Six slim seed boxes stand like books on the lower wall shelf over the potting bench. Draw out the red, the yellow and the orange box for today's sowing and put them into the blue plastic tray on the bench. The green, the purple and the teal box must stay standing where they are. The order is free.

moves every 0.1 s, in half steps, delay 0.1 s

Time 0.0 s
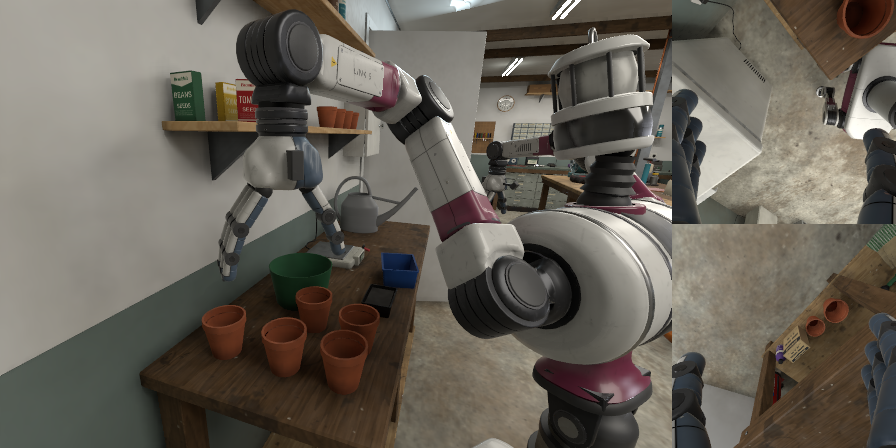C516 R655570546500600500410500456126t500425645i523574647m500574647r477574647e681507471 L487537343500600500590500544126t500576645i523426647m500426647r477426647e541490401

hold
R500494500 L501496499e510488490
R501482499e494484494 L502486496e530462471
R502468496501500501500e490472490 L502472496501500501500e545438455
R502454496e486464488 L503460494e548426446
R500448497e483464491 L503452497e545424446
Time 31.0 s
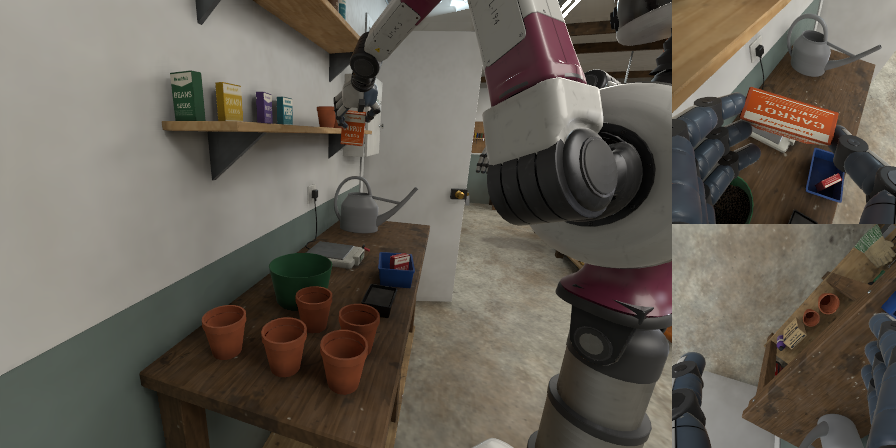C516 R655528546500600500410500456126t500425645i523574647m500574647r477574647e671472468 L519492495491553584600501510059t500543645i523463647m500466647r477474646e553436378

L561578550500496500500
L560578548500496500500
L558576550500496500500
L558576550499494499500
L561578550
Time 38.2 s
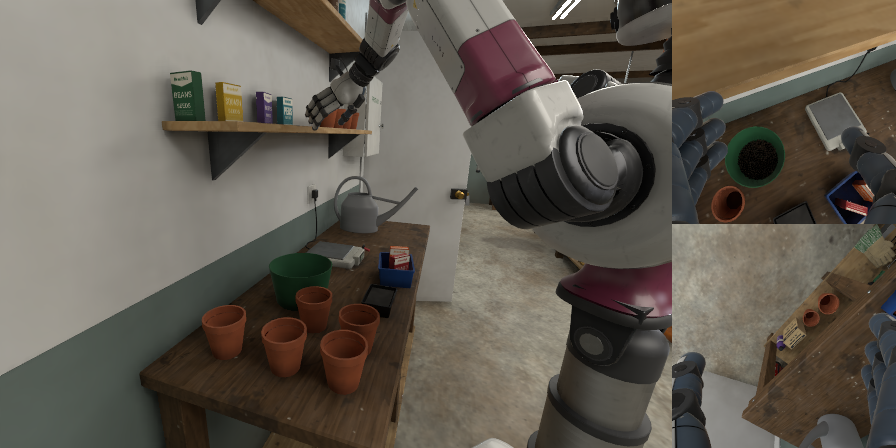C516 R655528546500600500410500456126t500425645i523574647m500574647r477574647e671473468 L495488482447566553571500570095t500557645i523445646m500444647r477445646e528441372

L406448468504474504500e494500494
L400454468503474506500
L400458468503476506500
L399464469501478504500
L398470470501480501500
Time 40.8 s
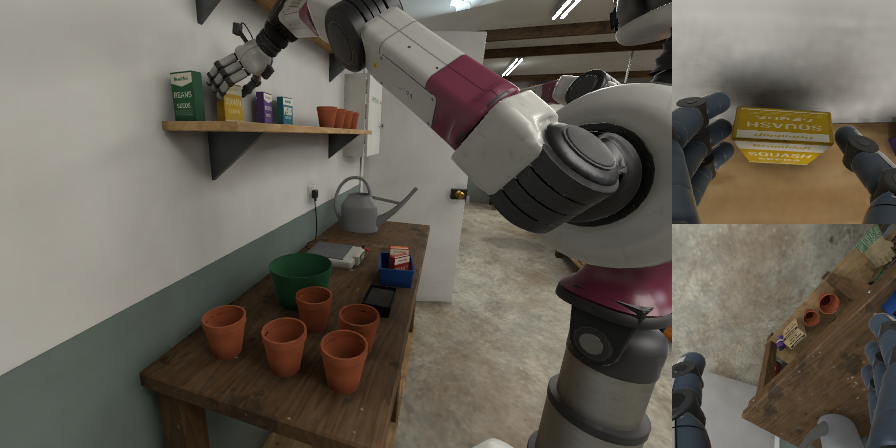C516 R655528546500600500410500456126t500425645i523574647m500574647r477574647e671472468 L433473471428562533542500591084t500552646i523450647m500450646r477450647e513461386

hold
Lt500491500i500508500m500509500r500508500
Lt500487500i500512500m500512500r500512500
Li500512500m500512500r500512500
Li500505500m500505500r500505500
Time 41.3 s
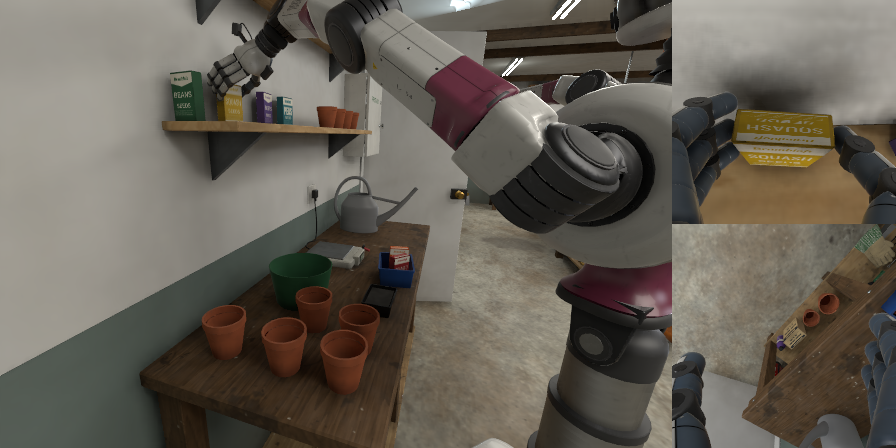C516 R655528546500600500410500456126t500425645i523574647m500574647r477574647e671472468 L433473471428561533542500591070t500545645i523458647m500457647r477458647e513461386

Lt500507500i500505500m500499500r500499500
Lt500501500i500502500m500503500r500503500
Lt500492499i500505499m500506499r500507499
Lt500482498i500510499m500512499r500512499
L501498501
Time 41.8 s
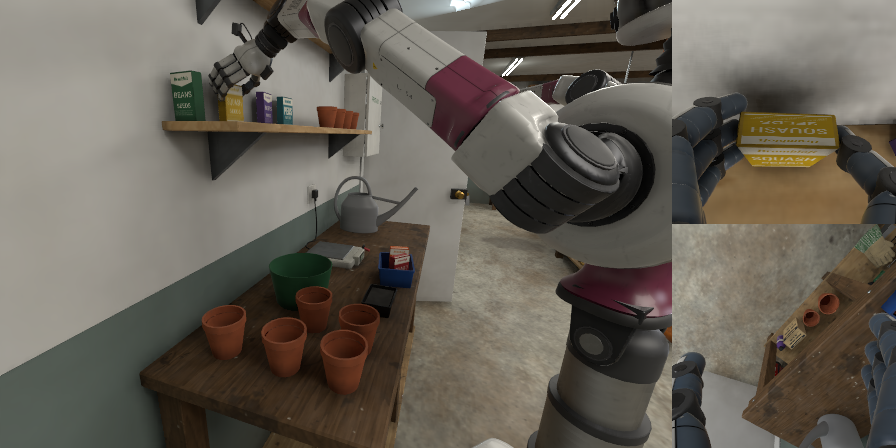C516 R655528546500600500410500456126t500425645i523574647m500574647r477574647e671472468 L433473471428561533542500591066t500544645i523464646m500460646r477461646e513461386

L504494499t500482498i500510499m500513499r500513499
L513488496m500513499
L524482491t500482497i500507499
L534480487i500506499
L540480484
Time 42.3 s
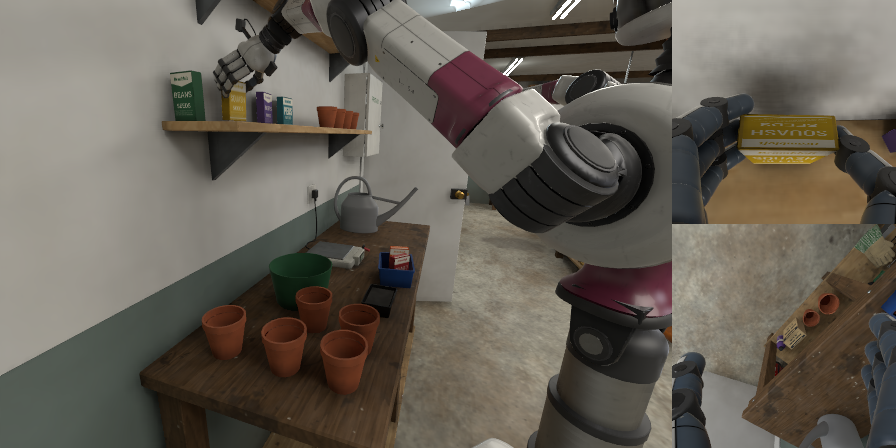C516 R655528546500600500410500456126t500425645i523574647m500574647r477574647e671473468 L437470469428561533542500591064t500543645i523468646m500462647r477463647e515456382

L536486485
L527490491
L514496495e510484490
hold
hold
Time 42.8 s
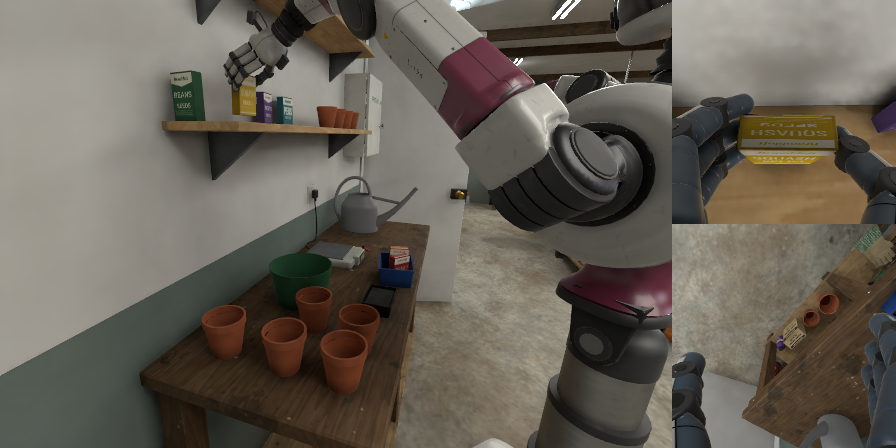C516 R655528546500600500410500456126t500425645i523574647m500574647r477574647e671472468 L443468467428561533542500591064t500543645i523468646m500462647r477463647e517451377

L501500499
hold
L503500500
L513498502500502500500
L527496502500504500500
L549492503499506499500
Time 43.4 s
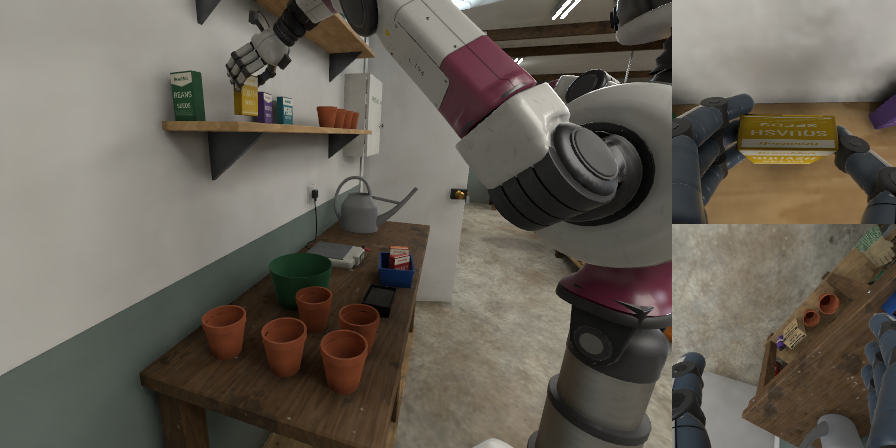C516 R655528546500600500410500456126t500425645i523574647m500574647r477574647e671472468 L446468467429561534543500590064t500543645i523468646m500462647r477463647e518449376

L571490505499508499500
L592488507499510499500
L603488507499512499500
L607490509499512499500
L604498508500514497500e537472478
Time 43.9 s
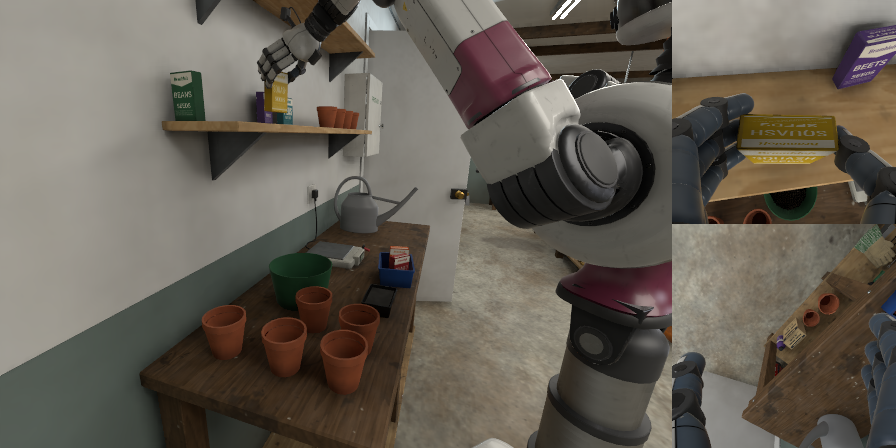C516 R655528546500600500410500456126t500425645i523574647m500574647r477574647e671472468 L466465469432562539550500587064t500543645i523468646m500462647r477463647e524442371

L596514514500516497500e533478483
L586532518499518499500e523484489
L574554526499518499500
L567570530499520499500
L561580533499522499500
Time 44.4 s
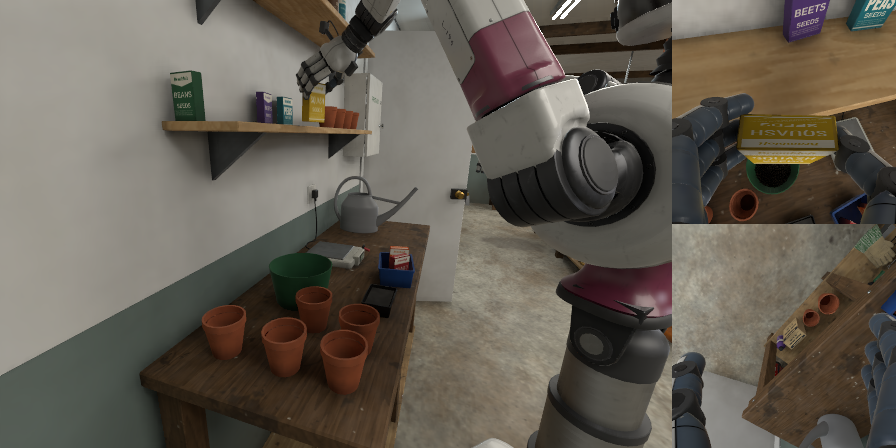C516 R655528546500600500410500456126t500425645i523574647m500574647r477574647e671473468 L489473475439562548562500578064t500543645i523468646m500462647r477463647e531437367

L561584533499522499500
L561586533499522499500
L561586533499522499500
L559586533500524497500
L559586533499524499500
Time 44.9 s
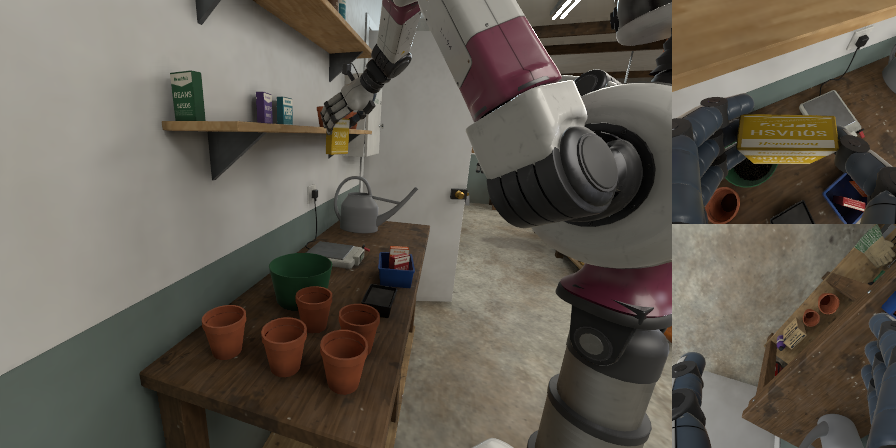C516 R655528546500600500410500456126t500425645i523574647m500574647r477574647e671472468 L506495484450563559576501565064t500543645i523468646m500462647r477463647e533438372

L559584533499522499500e517514539
L560584534499522499500e523516544
L561584533499522499500
L560586534499522499500
L558586536500520497500
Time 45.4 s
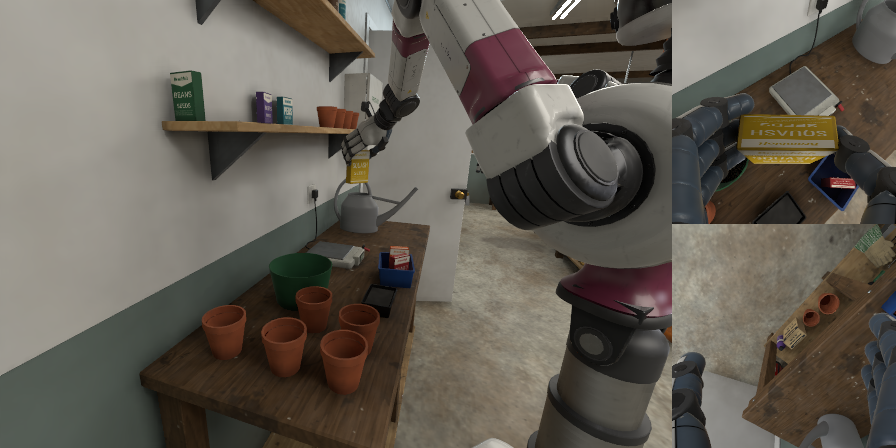C516 R655528546500600500410500456126t500425645i523574647m500574647r477574647e671472468 L521517493463565567588501548064t500543645i523468646m500462647r477462647e537443382

L558586536501518499500
L558584538500516500500
L558584538500516500500
L558584541500516500500
L557584540501516501500
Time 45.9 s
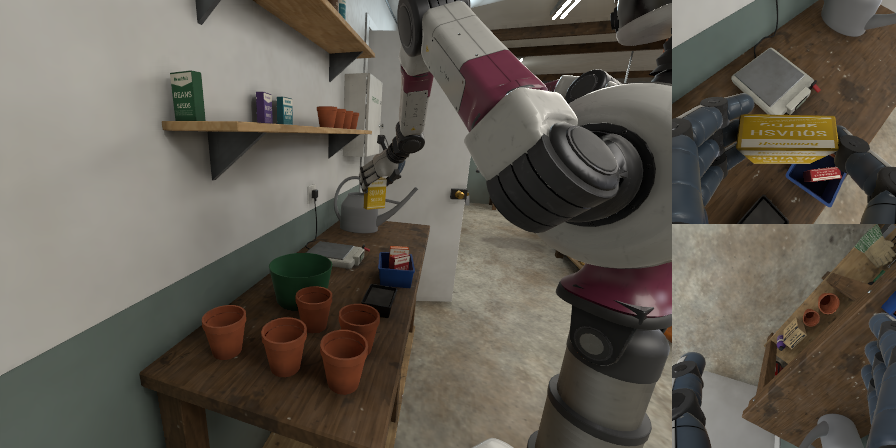C516 R655528546500600500410500456126t500425645i523574647m500574647r477574647e671472468 L537540503474565571594500534064t500543645i523468646m500462647r477462647e542453397

L557582540503514500500
L558582541501514499500
L558582541500516500500
L557580540501516501500
L551574537503514500500
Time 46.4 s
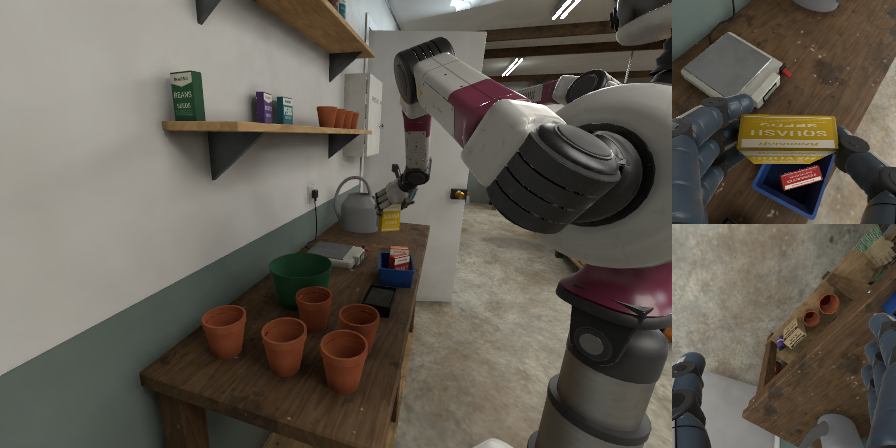C516 R655528546500600500410500456126t500425645i523574647m500574647r477574647e671472468 L552562514484565574598501521064t500543645i523468646m500462647r477462647e545471412

L543562531503510500500
L530544523501508499500
L519528515
L508514506501502501500
hold
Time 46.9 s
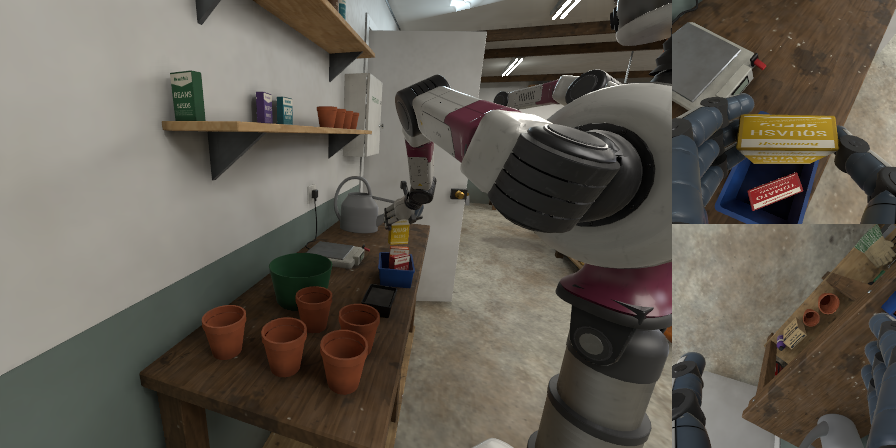C516 R655528546500600500410500456126t500425645i523574647m500574647r477574647e671472468 L561575521489564576599500514064t500543645i523468646m500462647r477462647e548485419

hold
hold
hold
L499510501
L499522501
L500542500
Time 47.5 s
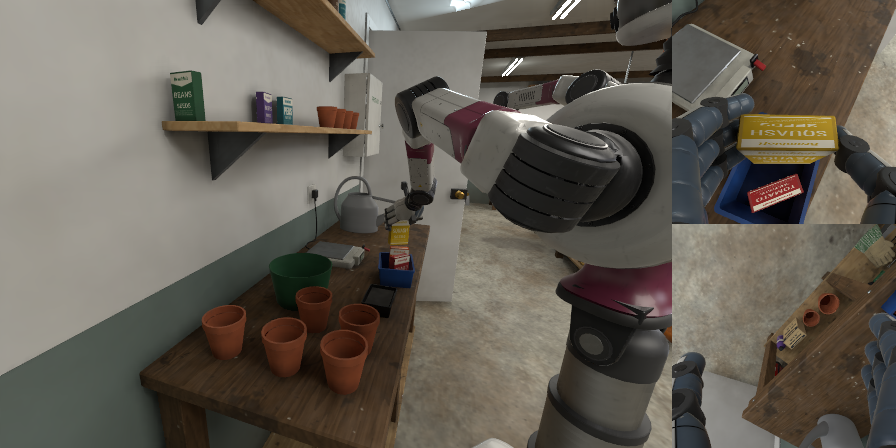C516 R655528546500600500410500456126t500425645i523574647m500574647r477574647e671473468 L561577521489564576599501514064t500543645i523468646m500462647r477462647e548488419

L500560500
L500580500
L500588500
L500586500
L500574500
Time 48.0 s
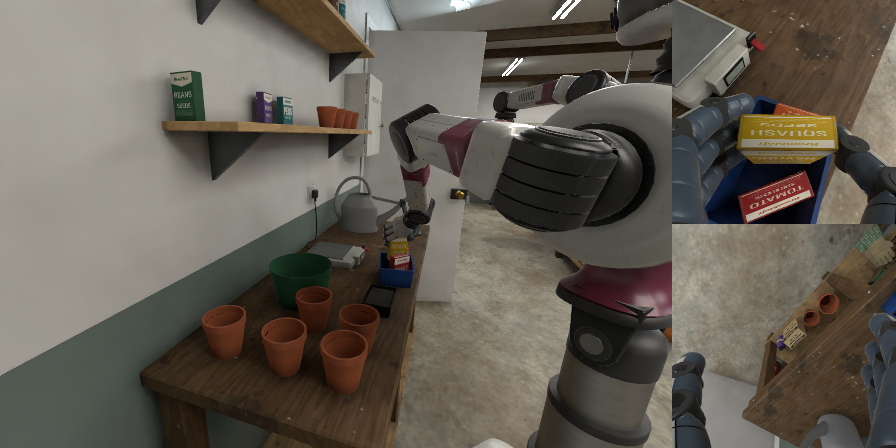C516 R655528546500600500410500456126t500425645i523574647m500574647r477574647e671472468 L561593521489564576599501514064t500543645i523468646m500462647r477462647e546501422

L500558500
L501540499
L501526499
L500516500
hold
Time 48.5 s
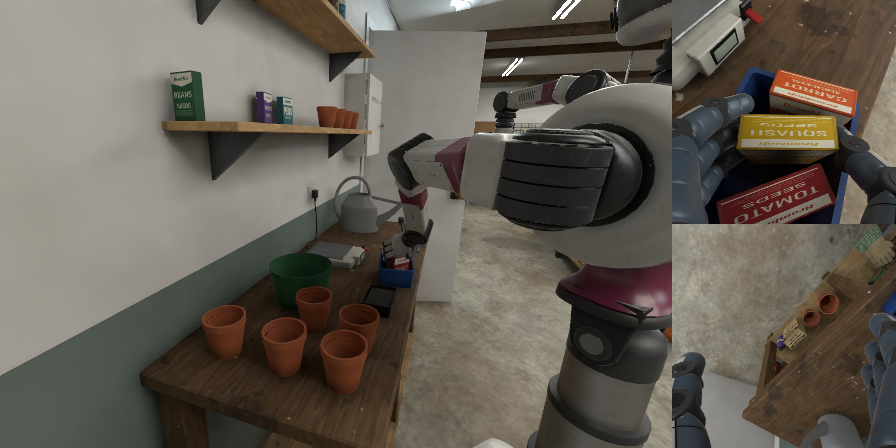C516 R655528546500600500410500456126t500425645i523574647m500574647r477574647e671472468 L561607521489564576599501514064t500543645i523468646m500462647r477462647e547515423

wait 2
L500500500t500491499i500503499m500506499r500506499
L500498500t500501500i500500501m500501500r500501500
Lt500501500i500498500m500498500r500498500
L500498500t500502500i500497500m500497500r500497500
L500498500t500503500i500496500m500496500r500496500
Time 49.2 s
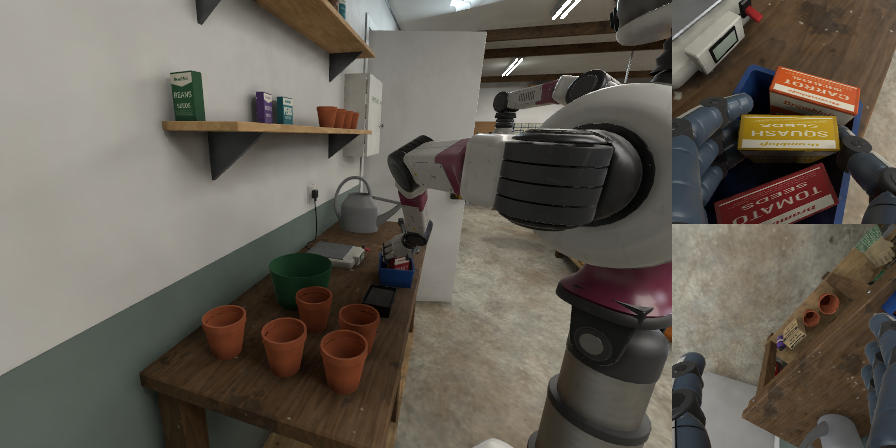C516 R655528546500600500410500456126t500425645i523574647m500574647r477574647e671473468 L561607521489564576599500514067t500546645i523467647m500461647r477462647e547515423

L500496500t500507500i500488500m500492500r500491500
L500490500t500507500i500486500m500492500
L500480500t500504500i500489500m500494500
L500464497t500500501
L500448494t500499500
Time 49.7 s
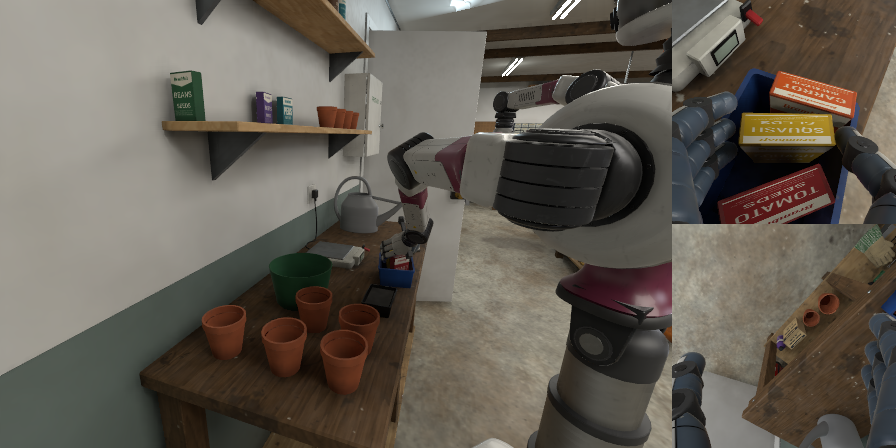C516 R655528546500600500410500456126t500425645i523574647m500574647r477574647e671473468 L561605521489564576599501514082t500552645i523454647m500452647r477453647e547513423

L502434487
L505426479t500499500
L506422469
L505424462
L505430462
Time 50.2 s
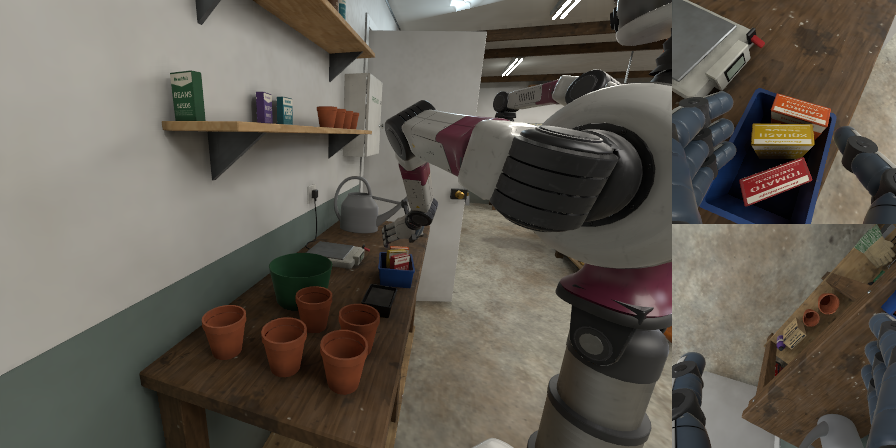C516 R655528546500600500410500456126t500425645i523574647m500574647r477574647e671473468 L562586515489564576599501514081t500550645i523452647m500451647r477452647e543491419

L505442468
L505458476
L503474483
L500488492
hold
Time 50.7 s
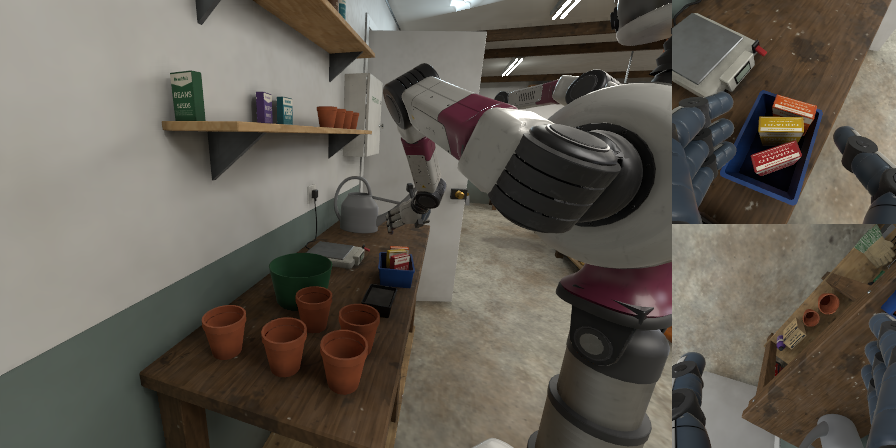C516 R655528546500600500410500456126t500425645i523574647m500574647r477574647e671473468 L563574509489564576599501514081t500550645i523452647m500451647r477452647e541481416

L500500500
hold
hold
hold
hold
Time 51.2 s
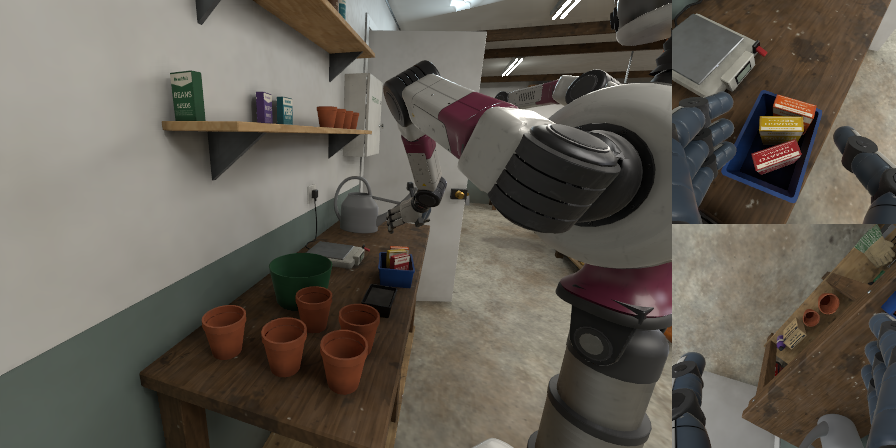C516 R655528546500600500410500456126t500425645i523574647m500574647r477574647e671473468 L563574508489564576599501514081t500550645i523452647m500451647r477452647e541480415

hold
hold
hold
hold
hold
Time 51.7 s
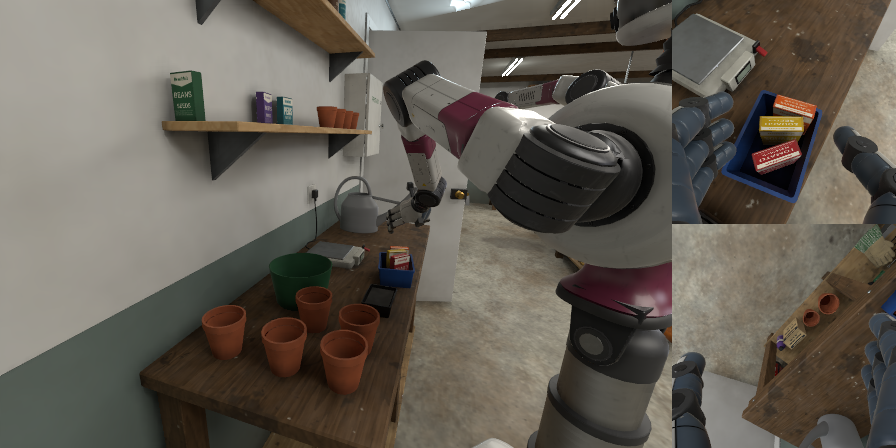C516 R655528546500600500410500456126t500425645i523574647m500574647r477574647e671473468 L563574508489564576599501514081t500550645i523452647m500451647r477452647e541480415

done
